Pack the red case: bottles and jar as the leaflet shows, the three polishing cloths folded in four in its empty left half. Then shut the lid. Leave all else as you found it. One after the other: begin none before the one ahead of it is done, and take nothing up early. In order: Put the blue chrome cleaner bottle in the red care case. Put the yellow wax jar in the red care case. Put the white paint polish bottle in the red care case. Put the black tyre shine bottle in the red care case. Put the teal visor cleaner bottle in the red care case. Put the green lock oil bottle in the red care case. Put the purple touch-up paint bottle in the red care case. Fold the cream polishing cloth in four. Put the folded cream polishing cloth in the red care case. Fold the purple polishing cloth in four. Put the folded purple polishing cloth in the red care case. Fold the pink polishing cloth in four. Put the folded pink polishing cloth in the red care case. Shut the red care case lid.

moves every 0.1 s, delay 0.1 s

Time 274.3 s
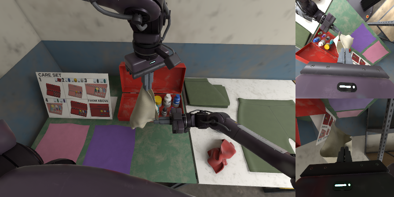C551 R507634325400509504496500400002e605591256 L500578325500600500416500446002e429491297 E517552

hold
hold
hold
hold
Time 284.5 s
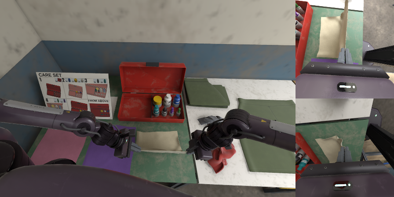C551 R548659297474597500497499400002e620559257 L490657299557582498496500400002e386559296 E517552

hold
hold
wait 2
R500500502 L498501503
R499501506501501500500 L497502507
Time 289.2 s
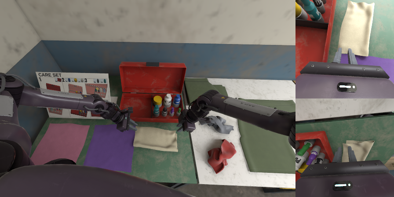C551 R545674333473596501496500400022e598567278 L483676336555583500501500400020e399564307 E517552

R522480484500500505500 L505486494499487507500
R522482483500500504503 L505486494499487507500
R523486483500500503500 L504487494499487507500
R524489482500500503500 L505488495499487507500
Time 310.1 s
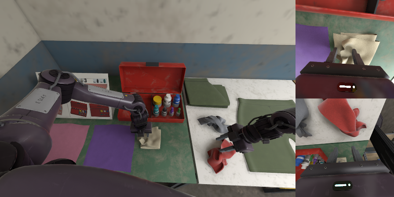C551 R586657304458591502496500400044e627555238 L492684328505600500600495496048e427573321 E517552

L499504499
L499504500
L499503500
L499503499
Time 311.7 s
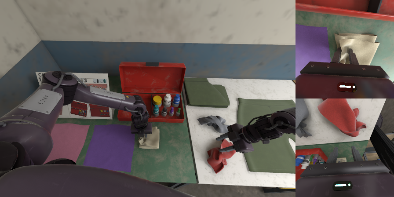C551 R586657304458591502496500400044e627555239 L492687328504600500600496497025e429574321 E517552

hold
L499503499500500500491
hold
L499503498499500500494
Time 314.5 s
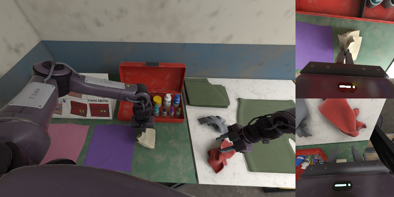C551 R586657304458591502496500400044e627555238 L493669328500600499600500497004e427566323 E517552

L499478501500501500500
L499472501e498483503
L499470502
L498471503
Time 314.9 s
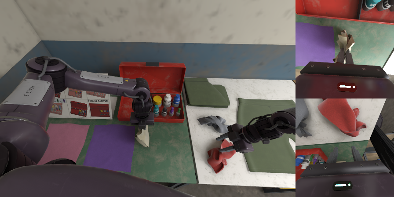C551 R586657304458591502496500400044e627555238 L493660328500600500600500496004e426562324 E517552

L498473505e500482502
L499476508e503478503
Re499498505 L499481513e503483502
L498486519e504485502
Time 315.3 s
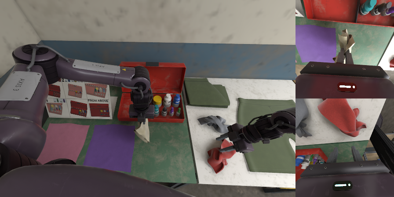C551 R586656304458591502496500400044e627554238 L493648331500600500600500496004e425553324 E517552

L498490524e506484502
L498494527e508490502
L498495529
L497496529
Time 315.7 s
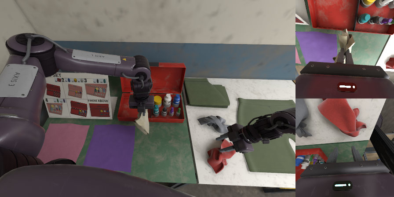C551 R586657304458591502496500400044e627554239 L493644341500600499600500496004e426547325 E517552

L498497529
L498499528
L499501529
L500504529
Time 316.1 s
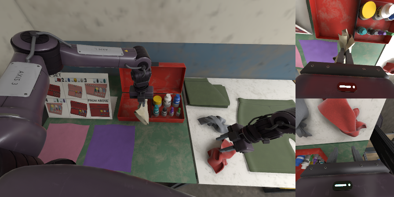C551 R586657304458591502496500400044e627554238 L492643355500600499600500496004e430546326 E517552

L501506529
L501507528
L501507527
L501508526
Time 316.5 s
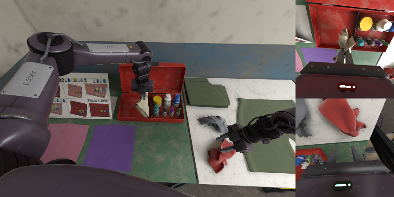C551 R586657304458591502496500400044e627554238 L493645368500600499600500496004e437548327 E517552

L502506522
L501504516
L499502507
hold
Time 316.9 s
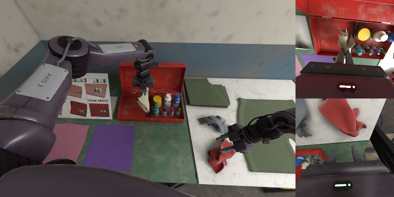C551 R586657304458591502496500400044e627554238 L494648378500600499600500496004e446551327 E517552

hold
hold
L499499499
hold
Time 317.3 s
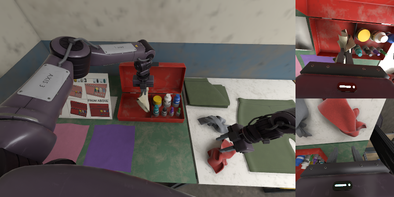C551 R586657304458591502496500400044e627554238 L494649378500600500600500496004e447551328 E517552

hold
hold
hold
hold
L498499498
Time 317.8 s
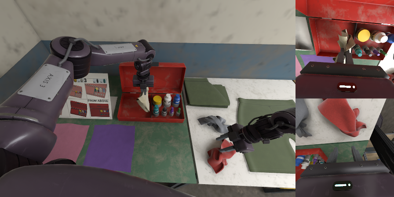C551 R586657304458591502496500400044e627554238 L494649378500600499600500496004e447551328 E517552

hold
hold
hold
L498502498
L497506498501499499500
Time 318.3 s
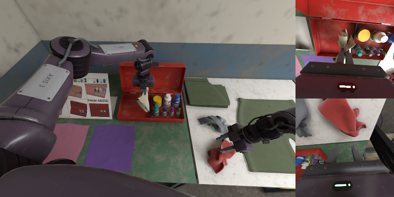C551 R586657304458591502496500400044e627554238 L494649378500600499600500496004e446551328 E517552

L497510499
L497513499
L495516499
L493518499
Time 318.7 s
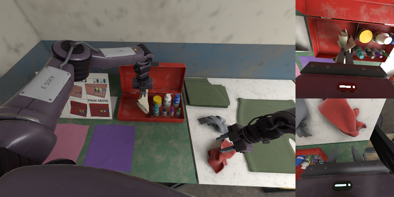C551 R586657304458591502496500400044e627554238 L493654378501600500600499497004e446554327 E517552

L492519499
L489519499
L484518499
L481518499
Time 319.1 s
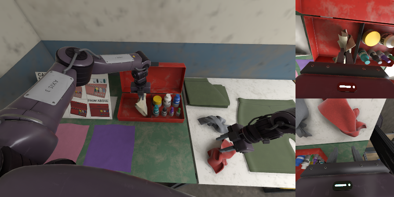C551 R586657304458591502496500400044e627554238 L489662378501600500600499497004e446558327 E517552

L479516499
L478515499
L479514500
L479514500
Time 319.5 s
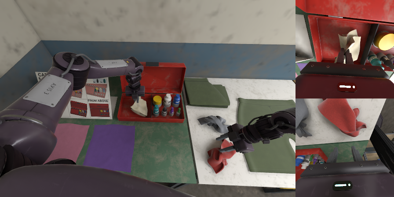C551 R586657304458591502496500400044e627554238 L480670379501600500600499497004e442562326 E517552

L482514499
L487514499
L490514499
L494513499
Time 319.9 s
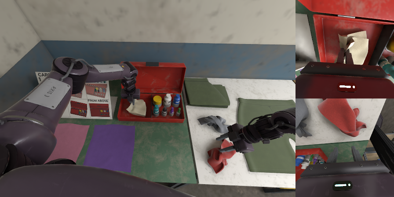C551 R586657304458591502496500400044e627554238 L474677379501600500600499497004e439565325 E517552

L496510498
L498507499
hold
hold
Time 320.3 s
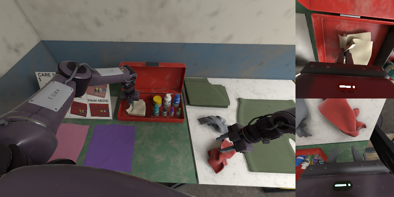C551 R586657304458591502496500400044e627554238 L472681379501600500600499497004e441568325 E517552

hold
hold
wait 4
L499501498500500501515
L498503498500501501517
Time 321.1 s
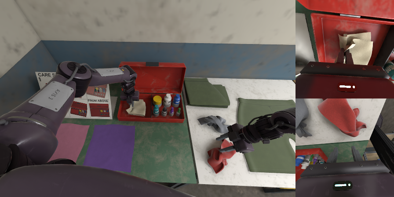C551 R586657304458591502496500400044e627554238 L472681379500600500600500497004e441569325 E517552

L497503499
L496501499500500500524
L496500498
L495500498500500500497
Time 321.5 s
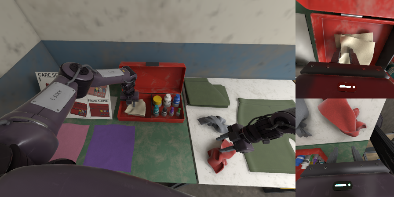C551 R586657304458591502496500400044e627554238 L471682379500600500600500496028e442570324 E517552

L494500499
L493500499
L490500499500500500496
L488501498500500500507
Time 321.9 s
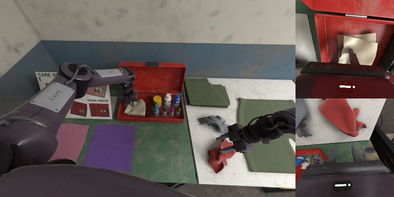C551 R586657304458591502496500400044e627554238 L469683379499600500600501496024e441570324 E517552

L489500498
L492498499
L496491500e501493501
L499483498
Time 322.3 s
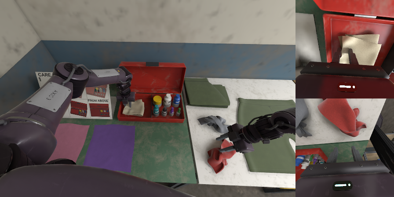C551 R586657304458591502496500400044e627554238 L465683379499600500600501496025e438569324 E517552

L503474496500500500504
L506469492
L511468488
L514471485
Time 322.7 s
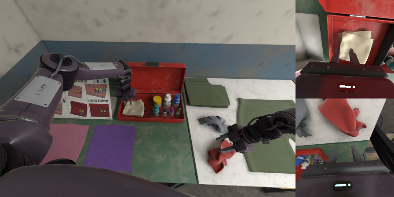C551 R586657304458591502496500400044e627554238 L467672377499600500600501496029e433562325 E517552

L512477487500500500500
L509483491
L505491494
hold
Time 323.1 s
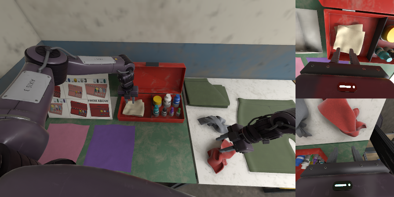C551 R586657304458591502496500400044e627554239 L472663373500600500600500496029e429556325 E517552

hold
hold
hold
L499499494500497500504
L499500489500493500510
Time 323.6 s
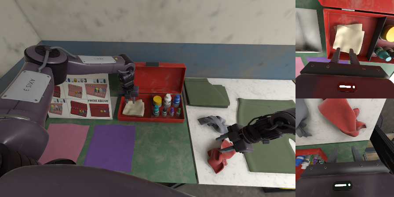C551 R586657304458591502496500400044e627554238 L473663373500600500600500496029e429556325 E517552

L499501483500490499500
L499501479500487499513
L499501478500485500500
L499502478500485500506
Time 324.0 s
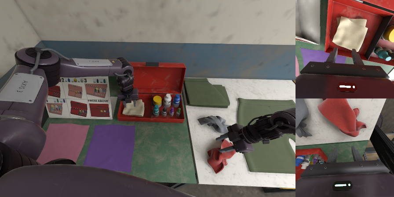C551 R586657304458591502496500400044e627554238 L473663365500600500599500514046e424556323 E517552

L499503478500486500500
L500502479500486500506
L500503479500486500500
L499504480500485500506e494502497
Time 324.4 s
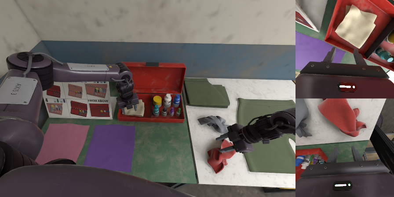C551 R586657304458591502496500400044e627554239 L473664356500600500593500536058e418558321 E517552

L499505480500485500500
L500505480500486499506
L500505481500486499500
L500505481500486500505
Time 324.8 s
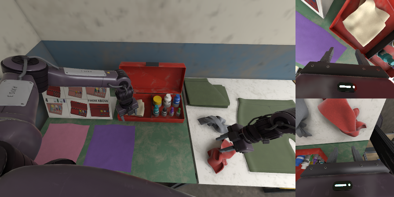C551 R586657304458591502496500400044e627554239 L473666349500600500585499553070e415560320 E517552

L500505481500486500500
L500505480499485500506
L500504481500485500500
L499504481500486500506
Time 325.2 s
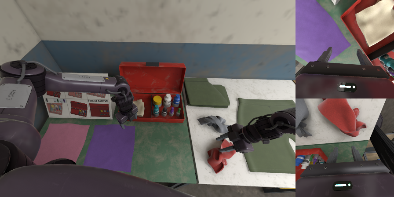C551 R586657304458591502496500400044e627554239 L473669340500600500568500573081e412562318 E517552

L499505481500486500500
L500505480500486500506
L500504481500486500500
L500505481500485500506
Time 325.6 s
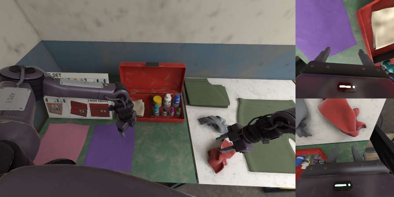C551 R586657304458591502496500400044e627554239 L473671331500600500551500586093e410565316 E517552

L500506481500485500500
L499508480500486500504e501505499
L499511479500486500500
L500514478500486500503
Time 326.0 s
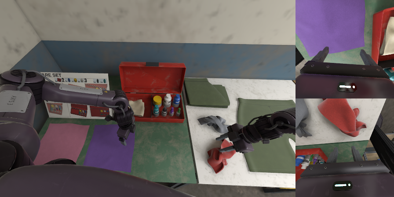C551 R586657304458591502496500400044e627554239 L473675323500600501530500595103e409568315 E517552

L500518478500486499500
L500520479500486499500
L500517482500489500500
L500512487500492500500
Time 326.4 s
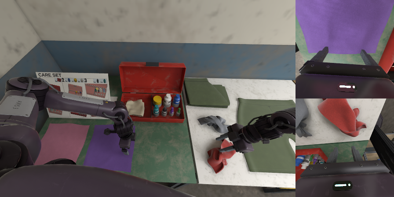C551 R586657304458591502496500400044e627554239 L473683314500600500509500600106e409573313 E517552

L499509493
L499507498500499500500
L499505499
L500504499
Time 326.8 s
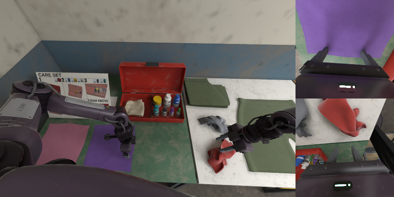C551 R586657304458591502496500400044e627554239 L473687312500600500504500600106e410576312 E517552

hold
hold
L504501499
L509501499
L515501499
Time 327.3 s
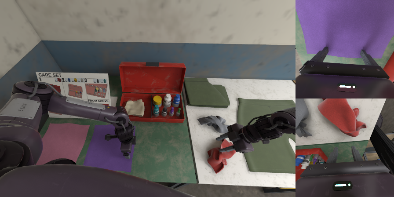C551 R586657304458591502496500400044e627554239 L474687312500600500504500600106e411577313 E517552

L520501499
L521501499
L521501499e521505507
L521501498e522505507
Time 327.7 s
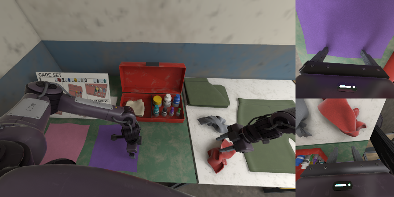C551 R586657304458591502496500400044e627554239 L482687312500600500504500600106e417579315 E517552

L521501498e521506506
L522501499e521507504
L522501499e521506503
L521501498e521506503
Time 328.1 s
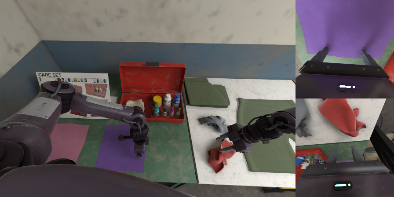C551 R586657304458591502496500400044e627554239 L491687311500600500504500600106e426581317 E517552

L521501499e521506503
L521501499e521505502
L521501499
L521501499
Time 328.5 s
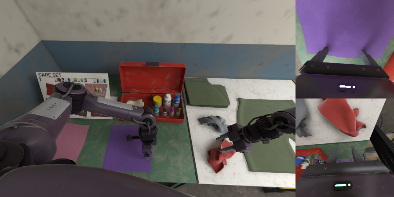C551 R586657304458591502496500400044e627554239 L500687311500600500504500600106e435584319 E517552

L521501498
L521501498
L521501499
L521501499
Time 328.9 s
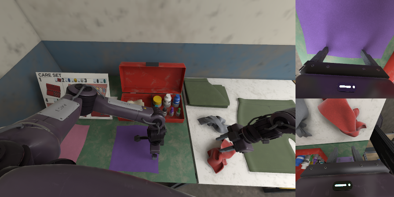C551 R586657304458591502496500400044e627554239 L510687310500600500504500600106e443586318 E517552

L520501498
L520501498
L520501499
L516501499
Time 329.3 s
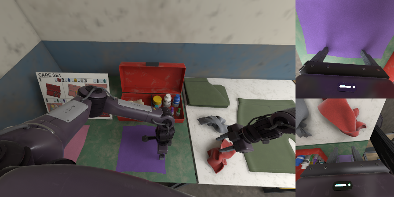C551 R586657304458591502496500400044e627554239 L519687310500600500504500600106e452587317 E517552

L511501499
L506501499
hold
hold
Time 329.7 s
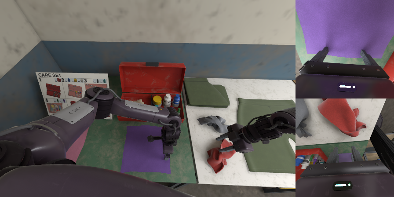C551 R586657304458591502496500400044e626554239 L524687310500600500504500600106e457588317 E517552

hold
R493501497500500499500 L496495498
R486503494500500497503 L492489497500499499495e493493505
R479504490500500496500 L486485495
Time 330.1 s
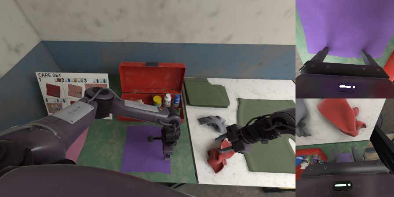C551 R584658303459591502496500400044e626554239 L524686309500600500503500600106e456588317 E517552

R473505488500500495500 L480484491500500500488
R471505487500500494495 L476487489
R471505488500500494494 L474490487500500500481
R472506488499500494500 L473492486
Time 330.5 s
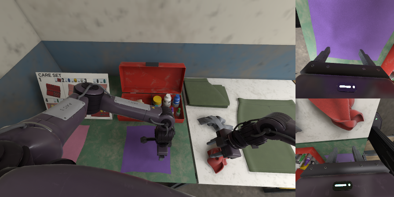C551 R573660299466594502496500400047e626556240 L515680306501600500503500600088e448585319 E517552

R472507488499500494500 L472493487500500500493
R472507488500500495504 L472493487
R472507488500500495500 L473493486500500500492
R472509488500500494500e489506524 L473493486
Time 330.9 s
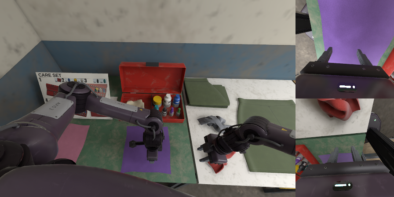C551 R561663293474597501496500400040e624558246 L504677300501600500503500600074e437583319 E517552

R472510490500500494500 L472494487500500500493
R472510491500500494500 L472496487
R472510490500500494503 L472499486500500500492
R473510490500500494500 L472501486
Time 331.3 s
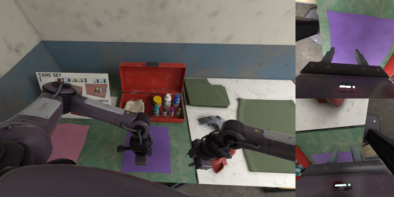C551 R549668289483599501496500400040e619562256 L492675294501600500503500600059e426582317 E517552

R473511490500499495500 L472503486500500501492
R473511490500500494500 L473504486e478495493
R473511490499500494503 L473504486500500500493e476493491
R474511490499500494495 L473504486
